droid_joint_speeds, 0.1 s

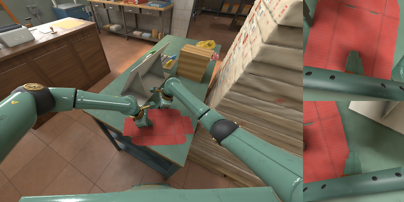R joints 48 8 -43 64 71 -97 -29, 553 -65 21, 11 26 -96, 99 0 11, 0. L joints 80 20 -115 87 100 -39 -16, 435 -8 17, -1 -48 -88, -100 1 0, 0. Torso joints 378. Base. Head -2 50. Camera 128 -2 590, 64 -2 -77, -3 -100 0

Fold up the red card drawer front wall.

[0.01, 0.06, 0.02, 0.23, 0.18, -0.29, 0.24, 1.00, 0.00, 0.00, 0.00, -0.01, 0.01, 0.00, -0.01, 1.00, 0.000, 0.000, 0.000, 0.00, 0.00, 0.00]
